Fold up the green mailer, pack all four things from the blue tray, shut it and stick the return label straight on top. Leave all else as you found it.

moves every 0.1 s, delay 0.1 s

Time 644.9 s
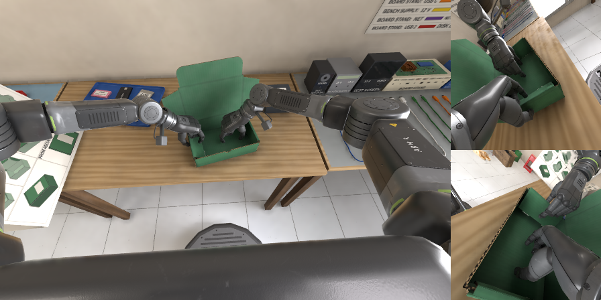C559 R508654354500600500402500478038t515510625i515581625m506544573r490541565l479539558e581579313 L471646345495600499406495467014t515471624i515428625m506456572r490460564l479461558e395563297 E497558

Lt501492498i501510498m500500498r500499498l500499499
Lt501491498i501511498m500500498l500499499
Lt501490498i501511498l500499499
Lt501489497i502512497m500500498r500500499l500500499
Lt501488497i502514497
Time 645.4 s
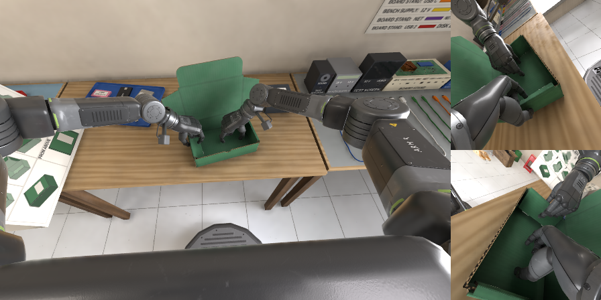C559 R508654354500600500402500478038t515510625i515582625m506544573r490541565l479539558e581579313 L471647345492600498406492467012t515469624i515430625m506456570r490459562l478460556e396562298 E497558

Lt501487496i502515496r500500498l501500499
Lt501486496i502516496
Lt502485496m500501499l500500499
L501502500498500504500t502484495i503517495l500500499
L502503501496500511500t502482494i503518495m500500498
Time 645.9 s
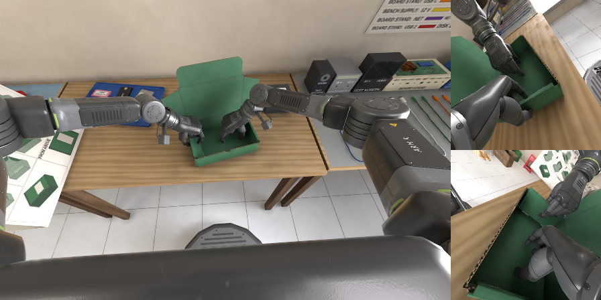C559 R508654354500600500402500478038t515510625i515581625m506544573r490541565l479539558e581579313 L471647345491600497406490467010t515469624i515431625m506456568r490459560l479460555e396562298 E497558

L502504501494500517500t502481494i503519495r499499499
L503505501493500519500t502480494i502520495l500500499e533485522
L502504501494500515500t503479493i503520494m500500499
L501503501497500509500t503478492i503520494r500500499
Lt503476491m500500499l500499499
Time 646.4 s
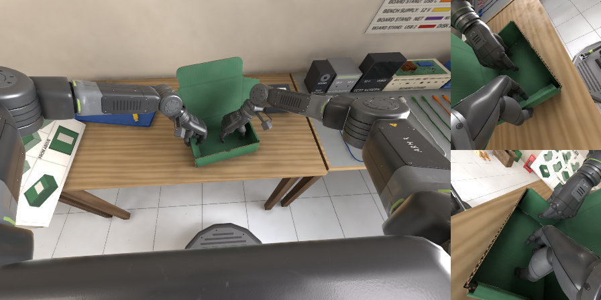C559 R508654354500600500402500478038t515510625i515582625m506544573r490541565l479539558e581579313 L470648345467594489411465469007t516468624i516435624m507456566r490458559l478460554e408556306 E497558

Lt502476491i503520493r500499499
Lt502475490i503521492m500500499r500499499
Lt503475490i504522492
Lt503474489i504523491m500500499r500500499l501500499
Lt503473488i504524490
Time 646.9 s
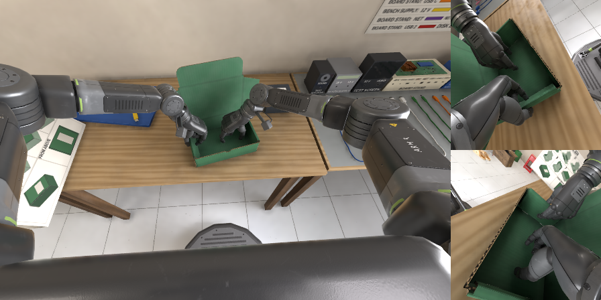C559 R508654354500600500402500478038t515510625i515581625m506544573r490541565l479539558e581579313 L470648346467594489412465469006t516466623i517435624m507456565r490458558l478459552e408556306 E497558

hold
Lt503472487i503526489m500499499r500499499
hold
Lt503471487i504527488r500499499l500499499
hold
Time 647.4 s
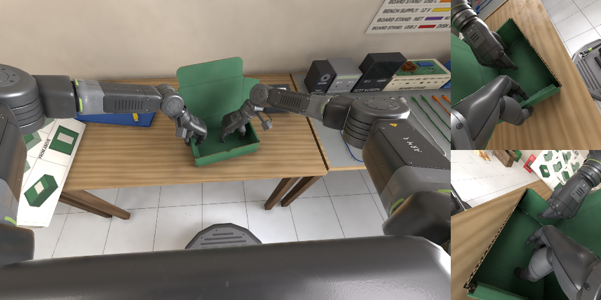C559 R508654354500600500402500478038t515510625i515581625m506544573r490541565l479539558e581579313 L470648345467594489412465469005t516466623i515436624m507455564r490457557l478458552e408556306 E497558

L501502500
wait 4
L501503500500500498500
L501505500501500497500
L500506500501500496500
L500507500501500496500
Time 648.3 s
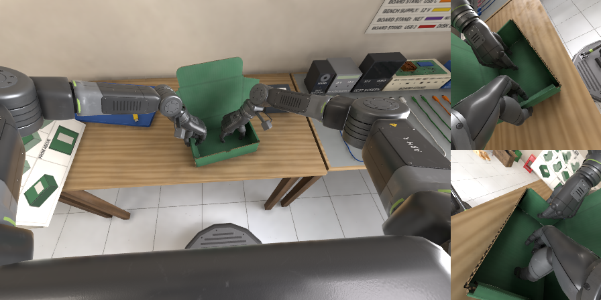C559 R508654354500600500402500478038t515510625i515581625m506544573r490541565l479539558e581579313 L470648345469595490411468469005t516466623i515436624m507455564r490457556l478458551e406557305 E497558

L500507500500500497500
hold
hold
Lt504471487i505524490m500500499
hold
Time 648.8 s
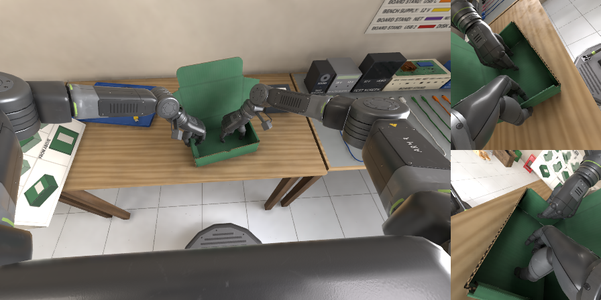C559 R508654354500600500402500478038t515510625i515582625m506544573r490541565l479539558e581579313 L470649346472596491410471468004t516466623i516438623m507455563r490457556l478458551e405558305 E497558

hold
R504495499
R504477499t500499500i500503500l500500501
R502459500t500498500i500503500m500500501r500499501
R501451499e513471504
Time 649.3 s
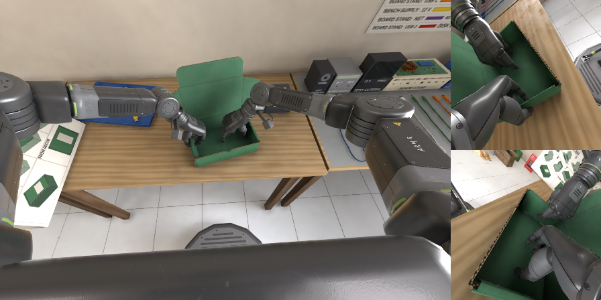C559 R509649353501600500402501478039t515510625i515584625m506544573r490541565l479539559e584574312 L470649345472596491410471469004t516466623i516439623m507455562r490457556l478458551e405557304 E497558

R501452498t500498500e511471503
R500456498e509475502
R500471499
hold
hold
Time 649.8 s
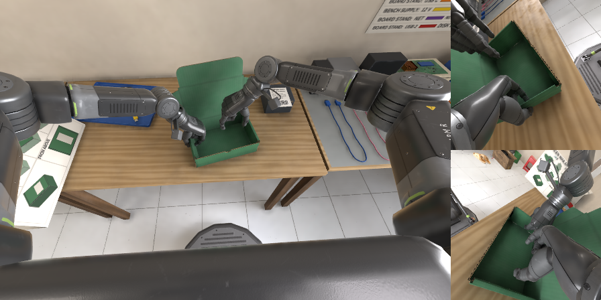C559 R509630353501600500402501478042t515508625i515586625m506544574r490540566l479539559e588564314 L470649345472596491410471469003t516466623i516440623m507455562r490457556l478458551e405558304 E497558

hold
Lt503470486i504521491
R500499499i500501500
Rt500495500i500506500
Rt500488500i500513500
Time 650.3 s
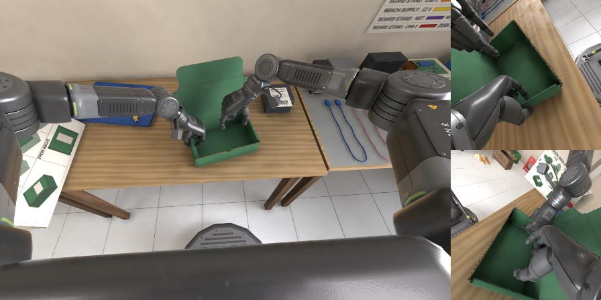C559 R509630353501600500402501478044t515507625i515588625m506544574r490540566l479539559e588564313 L470649345472596491410471468003t519466623i521439624m507455562r490457556l478458551e405557303 E497558

Rt500483499i501516499 Li499522490
Rt500486498i501513498
Rt500492498
Lt503470486i490519490
hold
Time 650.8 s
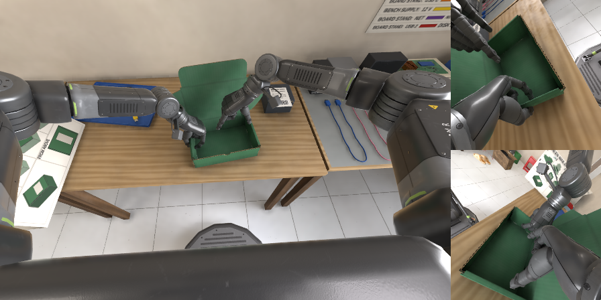C559 R509629353501600500402501478071t515488623i515606624m506544574r490540566l479539559e588564313 L470649345472596490410471468002t517465623i526443623m507454562r490457556l478458551e405557304 E497558

Lt506469485
Lt508469485i500517492
R496499497503499501500t500510502i500490502 Li502516493
R488498489508496505500
R481497482513494508500t500508501i500492501
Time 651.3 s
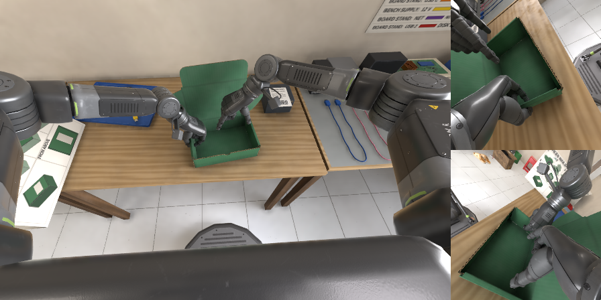C559 R507629351499600505403500476061t515495624i515598625m506544574r490540566l479539559e589565313 L471649345472595490410470469002t516465623i518443622m507454562r490457556l478458551e405557304 E497558

R478497478515492510500t500504500i500495500
R478497478516492510500t500503500i500496500
R478497478515492510500t500504500i500496500
R478497479515493510500t500504500i500496497e507504495
R477498480515493510500t500504499i499496496e505505496 Lt509469485
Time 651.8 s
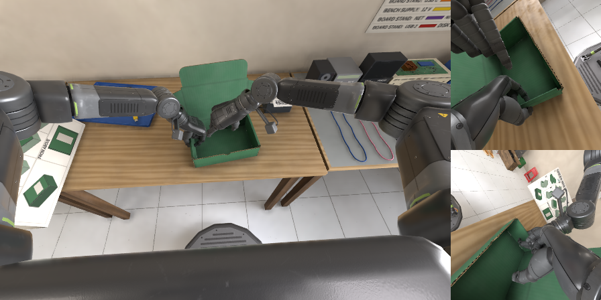C559 R495628342480594529408492462050t515502625i515590625m506544574r490540566l479539559e594567310 L470649345472595491410470469002t516465623i519443622m507454562r490457556l478458551e405557304 E497558

R477499480515493510500t500504496i500495492e502506497
R477500480514493510500t500505493i500496492e500508498
R478499483511494508500t500504493i500496492
R480502487507496505500t500504493i500496492
R482504492t500505491i501495493
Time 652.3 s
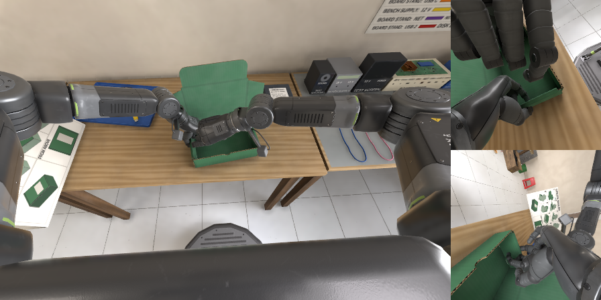C559 R483628334464581545414489451037t515510615i515581611m506544574r490540566l479539559e593571310 L470649345472595491410470469001t516465623i519443622m507454562r490457556l478458551e405558304 E497558

R483507495t500505492i501495495
R484507497t501505493i501495498
R484507497t500504496i500496499 Lt510469484i501515493
R484506496t501505498i501495500
R484506496t501505499i501495500
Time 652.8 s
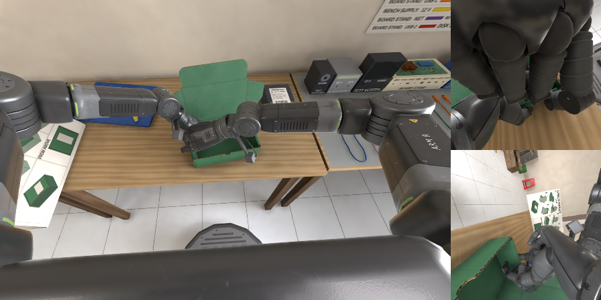C559 R475632332463582545414488451025t516518607i517573608m506544574r490540566l479539559e586574312 L470649345472595491410470469001t517465623i519443622m507454562r490457556l478458551e405558304 E497558

R487505497t501505500i501495500
R493503499i500495500
Rt500503500i500495500
Ri500495500
Rt500503500i500495500
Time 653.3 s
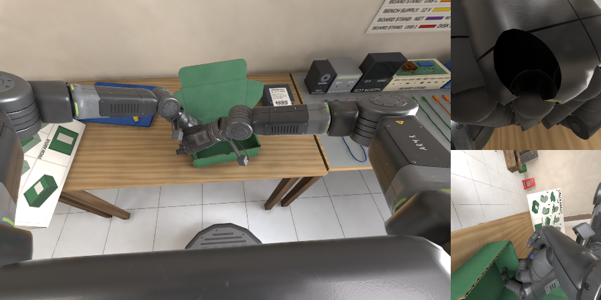C559 R472633332463581545414489451017t517523606i517566608m506544574r490540566l479539559e583576312 L470649345472595491410470469001t517465622i519443622m507454562r490457556l478458551e405558304 E497558

Rt501504500i501495500
R500499499t501504500i501495500
Rt501504500i501495500
Rt500504500i500495500
Rt500504500i500495500 Lt511469484i500515494
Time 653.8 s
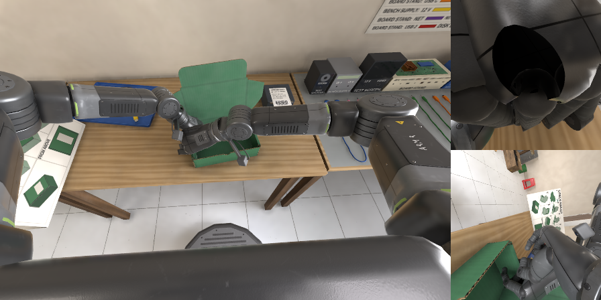C559 R472633332463581545414489451007t518529607i519558608m506544574r490540566l479539559e583576312 L470649345472595491410470469001t517465622i519443622m507454562r490457556l478458551e405558304 E497558

Rt500504500i500495500
Rt500504500i501495500
Rt500504500i501495500 Li501514494
Rt500504500
R500500499500501500500t500504500
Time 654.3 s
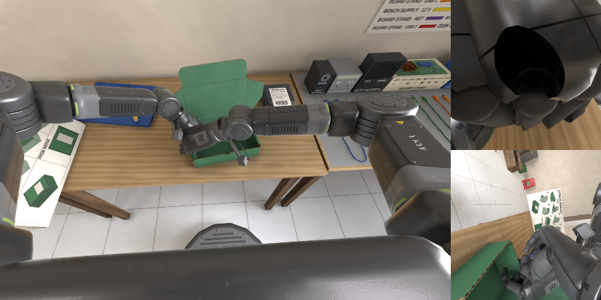C559 R472633332463581545414489451000t518536607i520551608m506544574r490540566l479539559e583576312 L470649345472595491410470469001t517465622i517443622m507454562r490457556l478458551e405558304 E497558

R498501499500504500500t500504500 Li502513495
R497503499500505500500t500505500e499509497
R498506499500505500500t500505499e498510497
R499508499t500502499i500498499e499509497
R499509499t501507495i501493495m500500498r500501498l500500499e499508497
